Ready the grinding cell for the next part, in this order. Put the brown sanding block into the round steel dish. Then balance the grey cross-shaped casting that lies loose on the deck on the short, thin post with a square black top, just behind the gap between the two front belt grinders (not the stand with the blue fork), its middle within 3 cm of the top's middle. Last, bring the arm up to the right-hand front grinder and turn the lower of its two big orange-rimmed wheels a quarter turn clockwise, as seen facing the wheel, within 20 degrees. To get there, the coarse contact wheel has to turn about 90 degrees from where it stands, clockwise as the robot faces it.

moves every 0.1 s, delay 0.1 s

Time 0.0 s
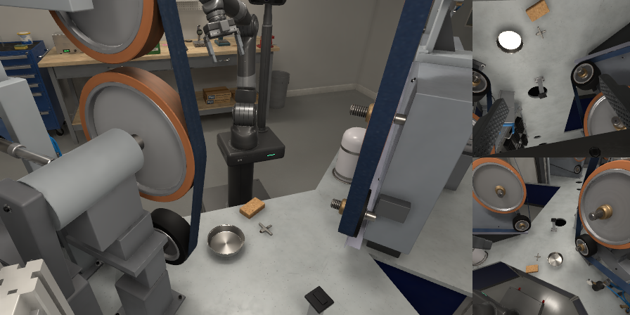C533 R493572526531590469583490555110e512559629

hold
R502508499499497502500
R505522497499493505500
R509536494496489503500
R514546492492486495500
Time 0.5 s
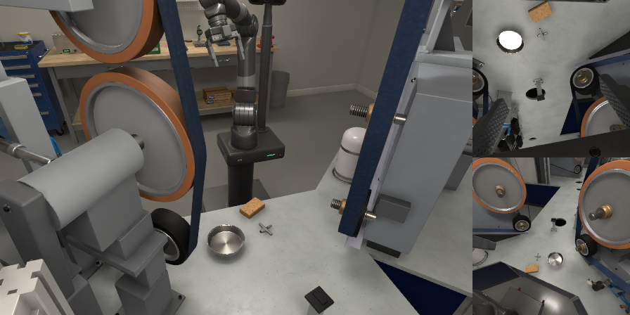C533 R495578525530591470580494560110e512560630

R516550492490484490500
R516552491489484490500
R516552491488485493500
R515552491488486495500
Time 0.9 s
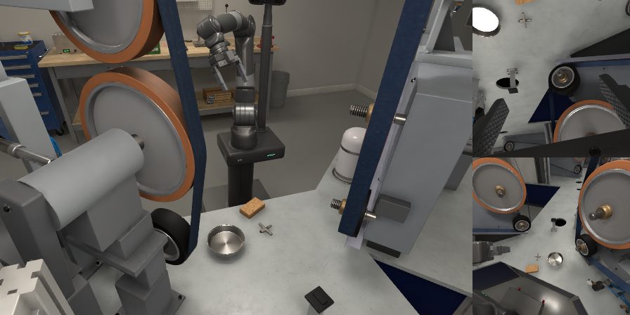C533 R501599521547581466563496577110e509561635

R515553491488486498500
R514553491488486501500
R514553491488487503500
R513553491488488505500
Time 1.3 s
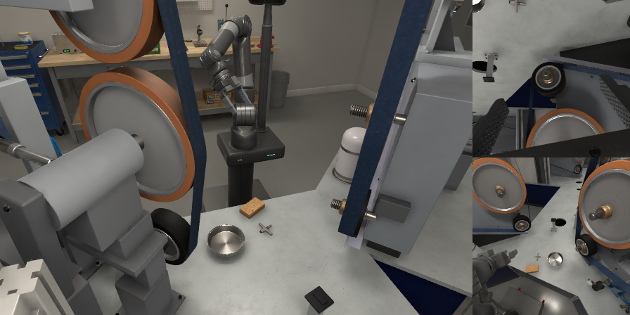C533 R507618518556575463548507587110e504562635

R512553491488488508500e488497487
R512554491489488511500
R512554491489488514500
R511555492490488516500
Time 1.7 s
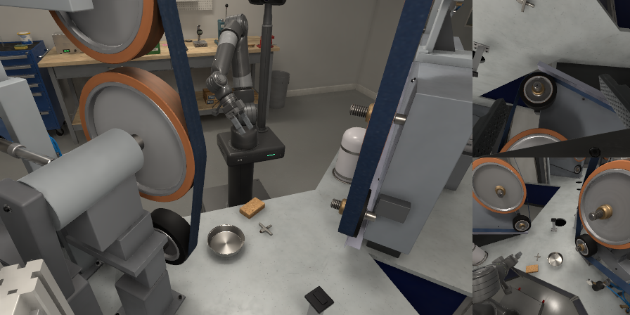C533 R513644514554574461528529592110e499560628

R509554490491488519500
R509552486492487521500
R508549482493487523500
R507547478494487525500
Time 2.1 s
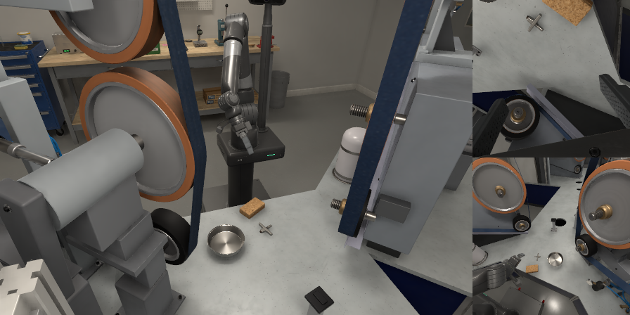C533 R517664510542581459504543590110e500556614

R508545477495487526500
R509545479496487526500
R509541485498489524500
R507535491499491521500
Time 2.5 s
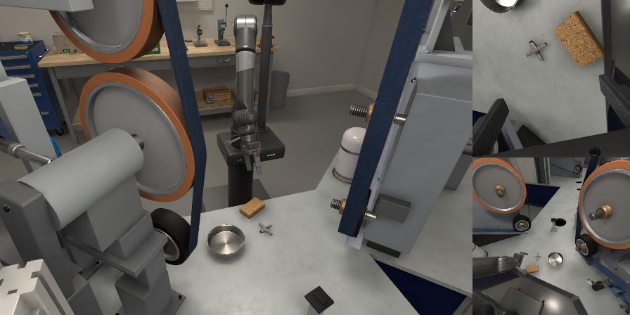C533 R520686500515590459467544583110e510555591

R507531494499492519500
R507530497500492518500
R506528500501492517500
R503526502501493517500
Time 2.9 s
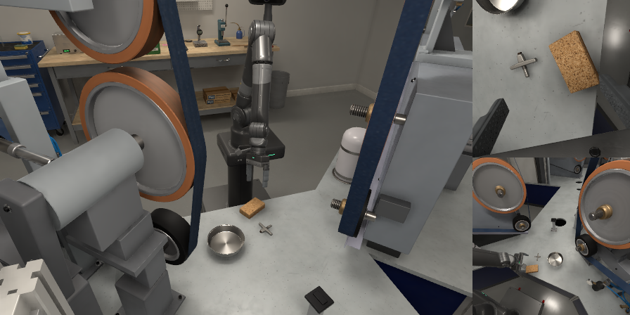C533 R523700498495591459446532578110e526558575

R502528506502492519500
R501532510503491523500
R499530510503491523500
R499522506502493518500
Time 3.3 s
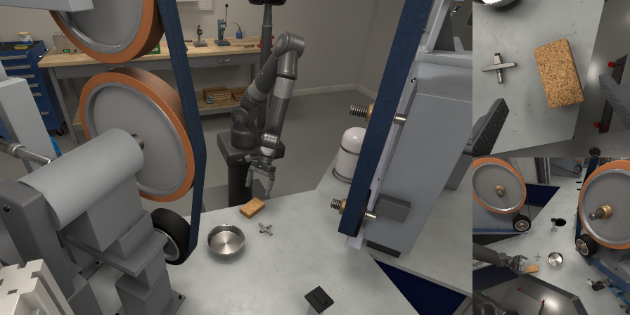C533 R524712501473588460430511571110e556569568

R499512503501496511500
R500505501501498505500
hold
R499500500
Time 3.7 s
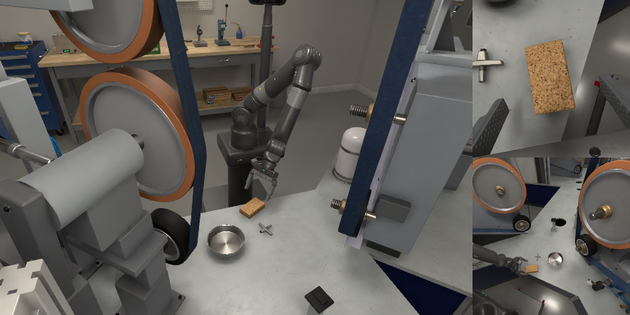C533 R524717502464584459425500567110e576582569

hold
R499506498500501500480
R497517494499503500500
R495525489499504500500
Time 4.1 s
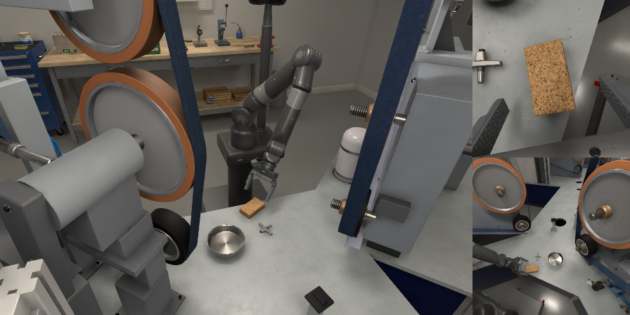C533 R523719502463584460426500568110e576582568

R493527488500503500500e501519464
R492524489e497517466
R492520490e495514470
R494514493e495510479
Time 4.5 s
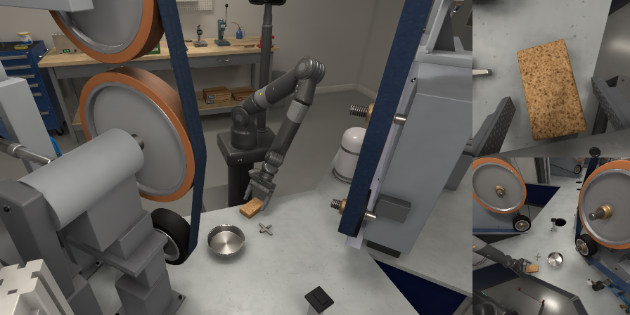C533 R521728498461584461429500570093e577590554

R498507497500501500500e497504490
Re498500497
Re499499500
R500499500500500499460e500499500
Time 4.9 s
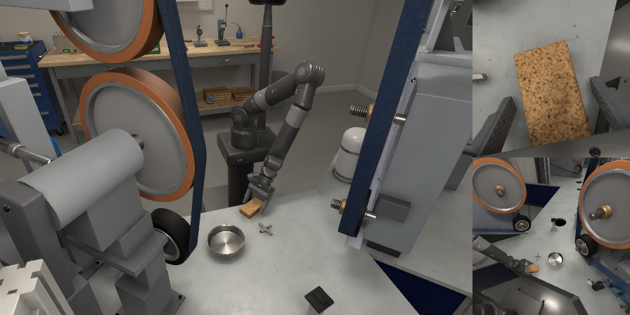C533 R519732496461583461429500571090e576593548

R500499500500500499460
R499500500500500500460
hold
R500500500
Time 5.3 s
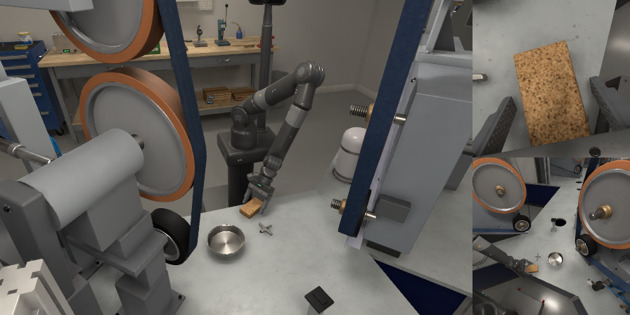C533 R519732496461584461429500571085e576593548

R500499500500500500460
R500499500500500500460
R500500500500500500460
R500500500500500500490
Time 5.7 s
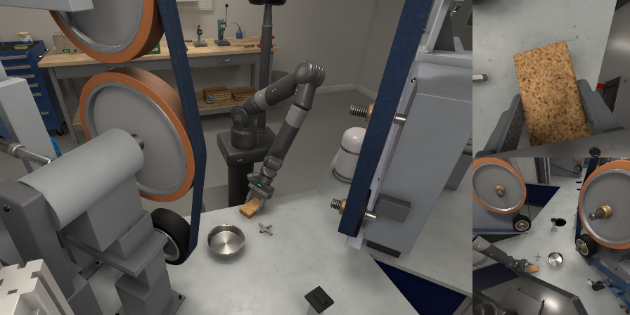C533 R519732496461584461429500571062e576593549

R500500500500500500490
R500500500500500500490
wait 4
R500488500500499500500
R499476499
R495466496501499498500
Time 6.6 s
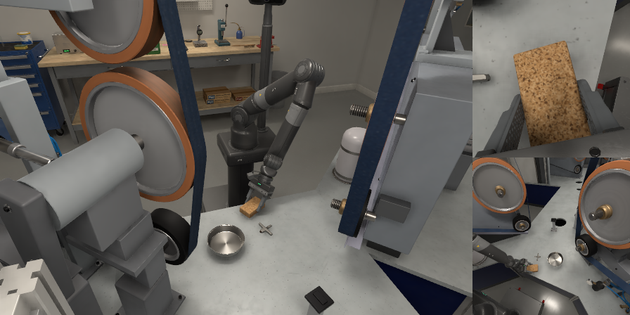C533 R519729496462584461429500570061e576592550

R491463490501498496500
R482467482501497496500
R474476474501496497500
R469486469500496499500
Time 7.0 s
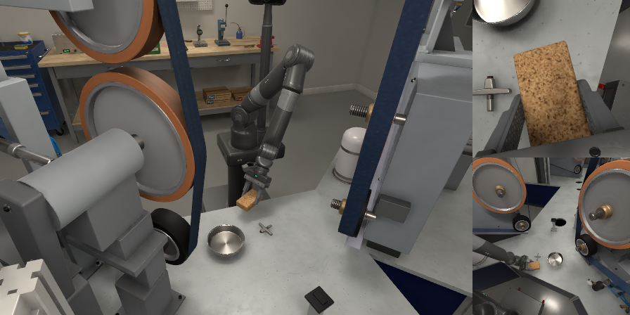C533 R514715490467586461426502568061e564579556

R467493467499496500500
R467497467499496502500
R468497469499496503500
R475498476499496504500
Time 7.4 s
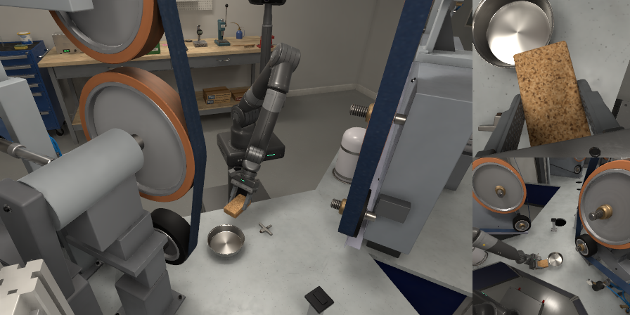C533 R500712476469586459422502563061e549576546

R482498483499498503500
R491499491499499502500
hold
R500500500
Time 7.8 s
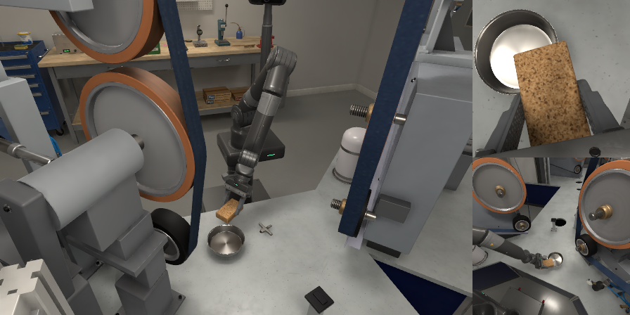C533 R494712470467584457421500561061e544578541

hold
R500500498
R498501488
R496502476
R494503464
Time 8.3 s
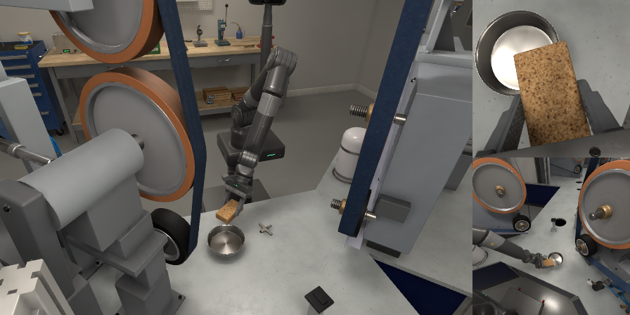C533 R494712468467584457421500561061e544579539

R493503458
R493506457
R494509461
R496514473
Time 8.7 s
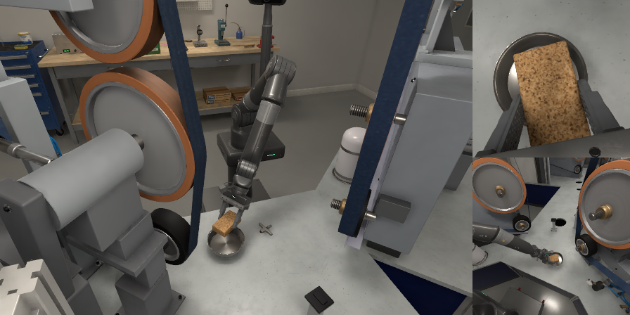C533 R492714454467584457421500561061e543585530

R498519485
R499521494
R500521499
R500516500
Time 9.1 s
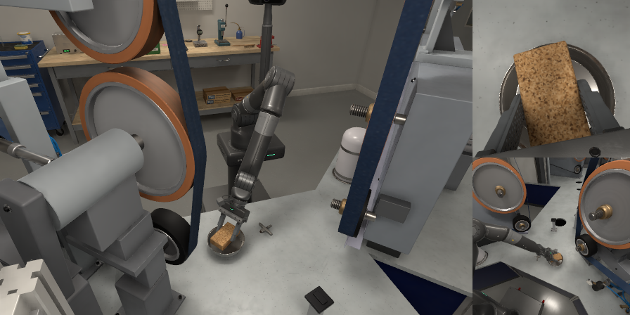C533 R490722444467584457421500561061e541593522

R500511500500500500517
R500505500
R500502500
hold
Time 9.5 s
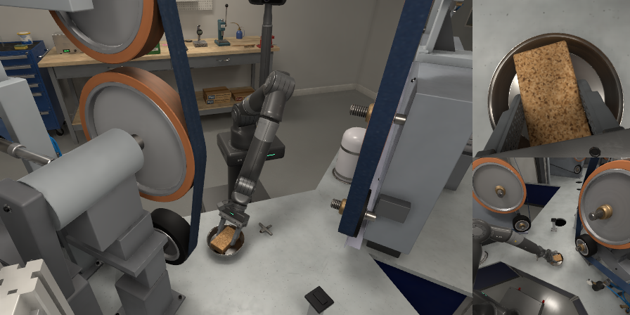C533 R490727444466584457421500561061e541596520

hold
R500500500
hold
hold
R502488503
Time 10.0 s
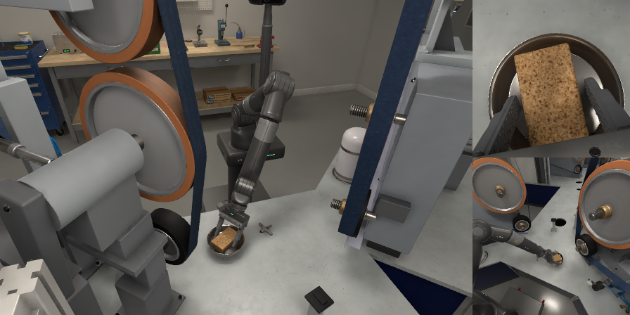C533 R490727444467584457421500561078e541596519

R505475506499499500460
R510465510496495500460
R514464513494490501460
R518475516495482502500
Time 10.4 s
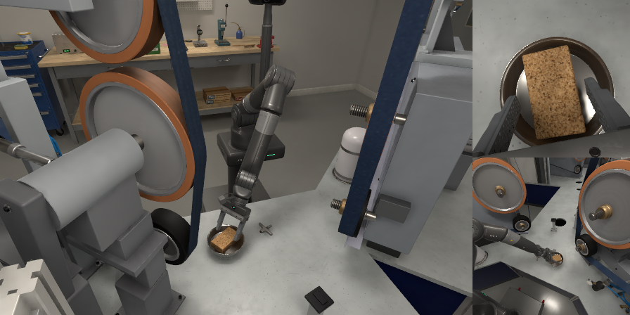C533 R492719446468583454419501559078e541589526

R521490517497477502466
R521499518499474502500
R522501518500473502500
R522503519501474502500
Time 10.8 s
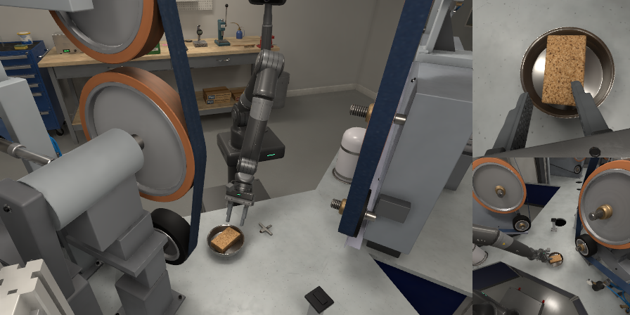C533 R500712453482579442405501532044e530578534

R523504519501474502500
R523506520501473501500
R522507520501473501500
R522508521501474501500
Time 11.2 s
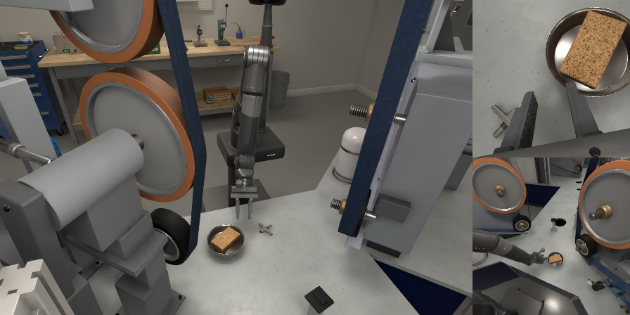C533 R510714462502580440400498494037e518575537

R522508521502474501500
R521509521503474500500e477502498
R519509520503476499500e478504496
R516508517502480498500
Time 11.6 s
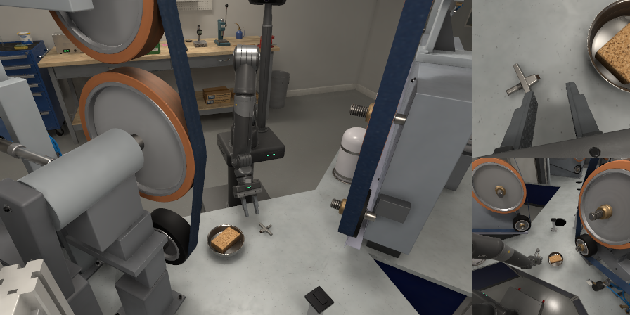C533 R519717470523581446410497457037e509574536

R511506512502486498500
R506504506502492499500
hold
hold
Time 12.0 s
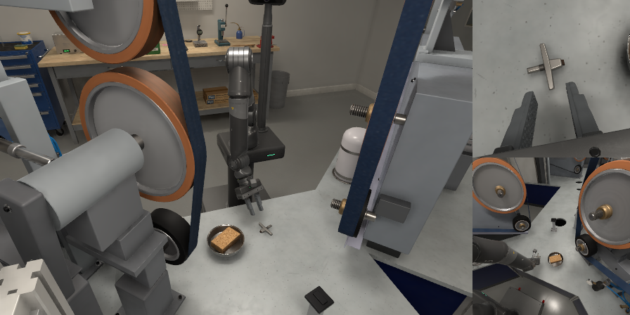C533 R524720476535582455421500439037e502576535

hold
R503508497500501500500
R507517494
R509521492500501500500
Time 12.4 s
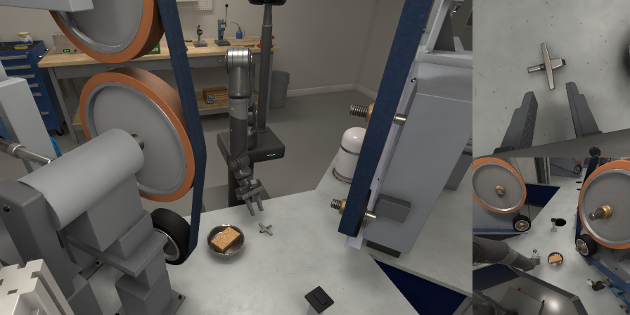C533 R524721475535582455421500439037e503577534

R506520492500502500500
R505517494
R504513496
R503511497
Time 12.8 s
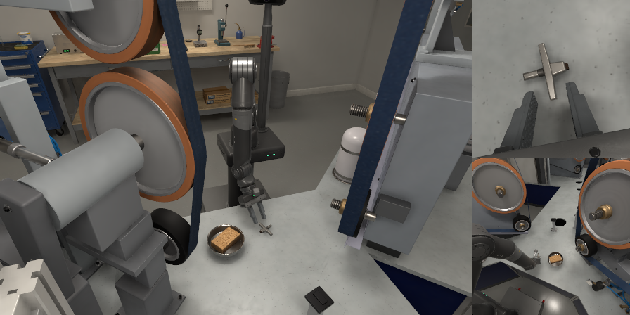C533 R527729472534582455420500440037e506584525

R501511497
R501507498
hold
hold
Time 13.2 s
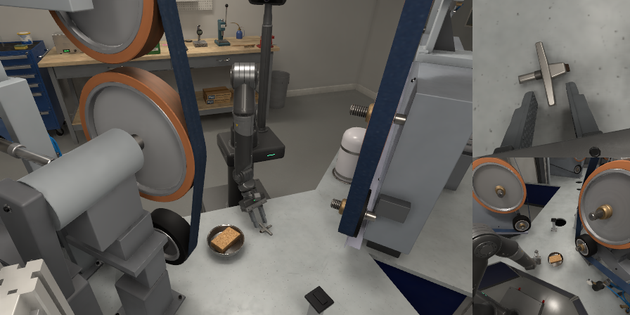C533 R528734471534582454420500440037e508587522

R500499500500500500464
hold
hold
hold
hold
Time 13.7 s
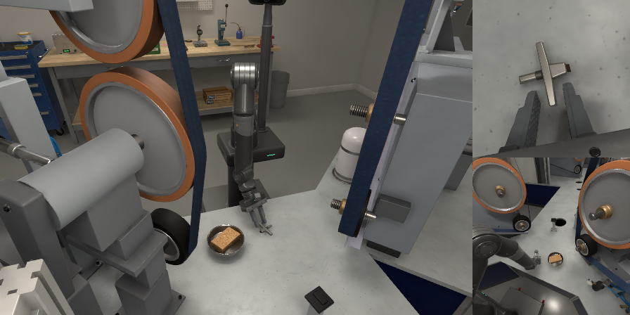C533 R528733471534582454420500440025e508587522

hold
hold
hold
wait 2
R500487500
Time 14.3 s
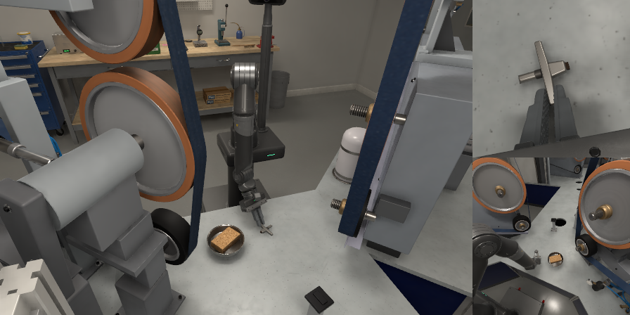C533 R528733471534582454420500440009e508587522

R501473497499500500500
R502461490498502502500
R504457481497504503500
R507457471496505504500
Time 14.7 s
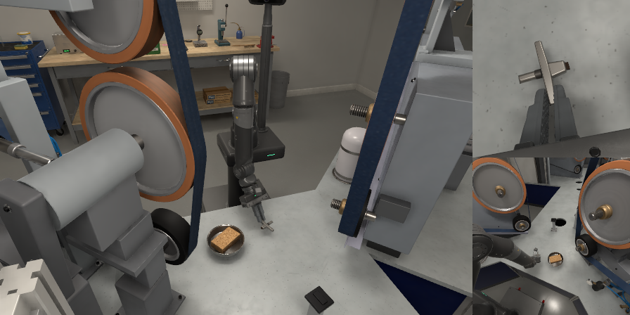C533 R529724469533582453419499441009e507580529

R508461464496506504500
R510464461496507503500
R510464461496508502500
R511465460496507501500
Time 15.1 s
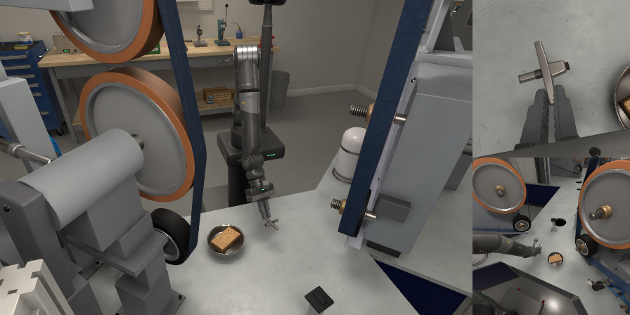C533 R532708456524581447415491448009e510573538

R511466459497507501500
R510469458498507501500
R511470457498507501500
R511472456498507500500
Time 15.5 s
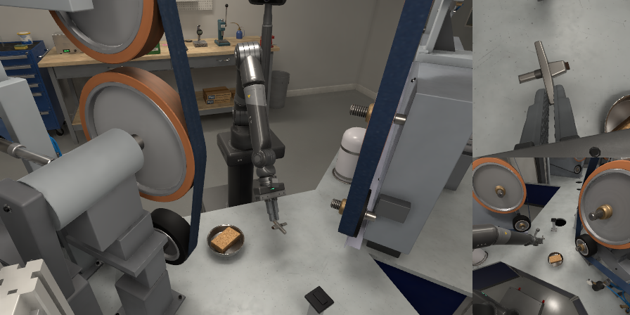C533 R537694439517579442410488458009e511573539

R513474455499506499500
R513478454499506498500
R513480453500506498500
R514482452500505498500
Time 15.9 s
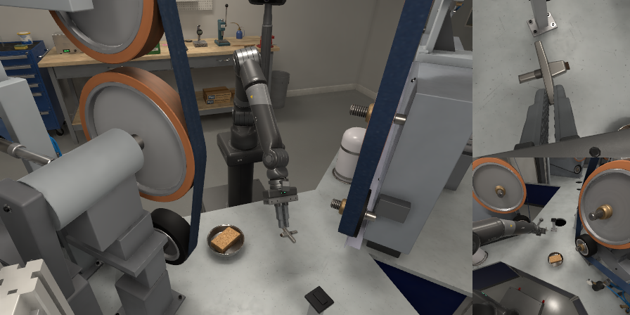C533 R542683420512579439406489467009e510577533

R514484452501505498500e498527471
R515488451501505497500
R514490451501505496500
R515492452502504496500
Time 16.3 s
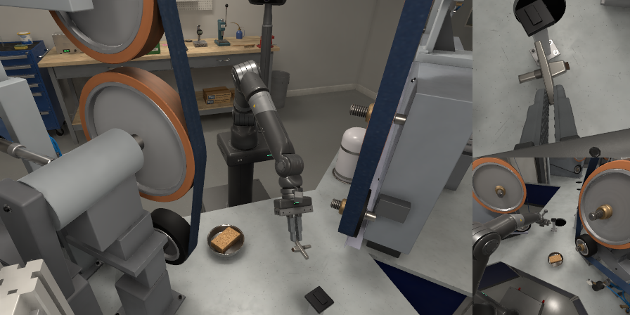C533 R549677400510580441404492474009e510589520

R514493454502504496500
R512496462502503497500
R509496473501502497500
R505497485
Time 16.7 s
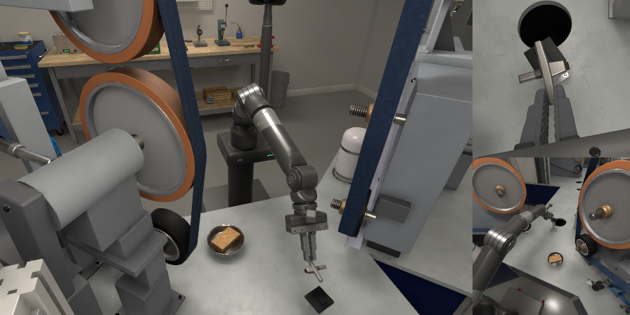C533 R555675381511582444402498479009e514606507

hold
R500499499500500500500
hold
hold
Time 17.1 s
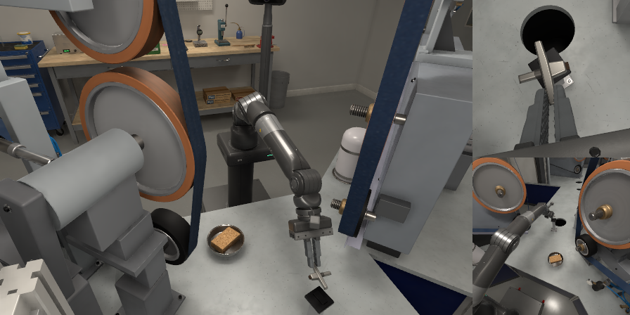C533 R556675378512582444402500480009e516611504

R503509494
R505519488
R506526487
R505522488
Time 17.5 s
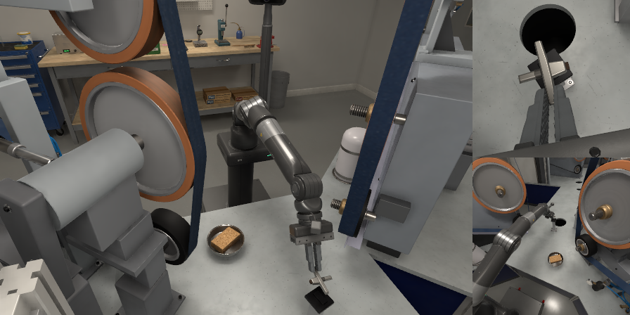C533 R557679375511582444402500480009e518616502

R503521492
R501518497
R500512499
R500509500500500500522
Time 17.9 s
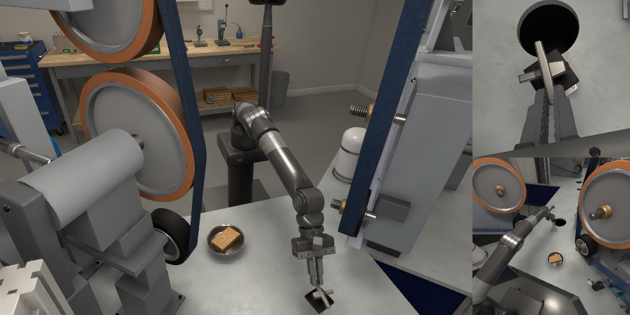C533 R559687372511582444402500480009e521624499

hold
hold
hold
R500500500
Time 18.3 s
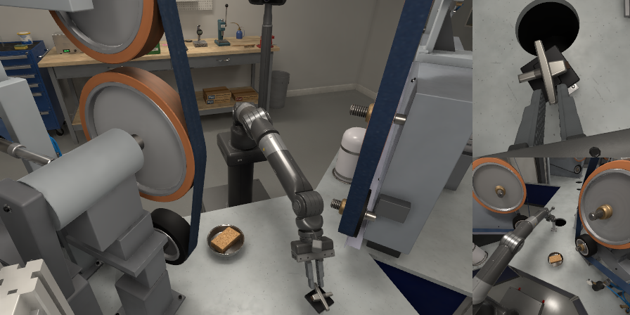C533 R558690372511582444402500480017e521625499

hold
hold
hold
R499487505
R498473510499500499540
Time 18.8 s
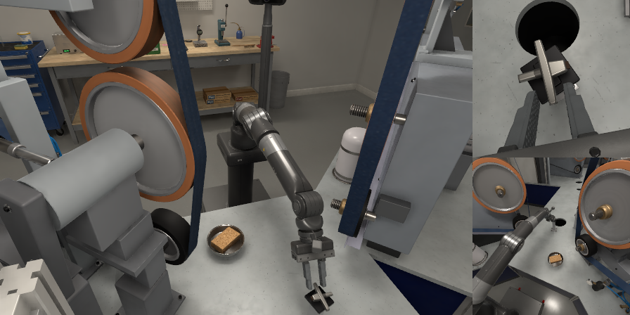C533 R559690372511582444402500480031e521625499

R495462516495501494540
R492463521492501489540e467448525
R484463526489502487540
R479468531487503488540
